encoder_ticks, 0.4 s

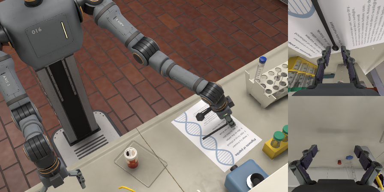R joints 44 0 82 0 -111 0, 641 -217 1017, 27 0 -96, 0 100 0, 106. L joints 56 15 37 -13 -84 64, 668 459 915, 10 40 -91, -97 25 0, 33. Torso joints 739. Camera 1173 -160 2029, -56 28 -78, 53 84 -8
2552,2048,2985,2045,789,2047,106,2690,2223,2475,1899,1096,2773,33,739

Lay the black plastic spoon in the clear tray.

2552,2048,2986,2046,788,2047,106,2687,2224,2485,1900,1088,2770,23,739
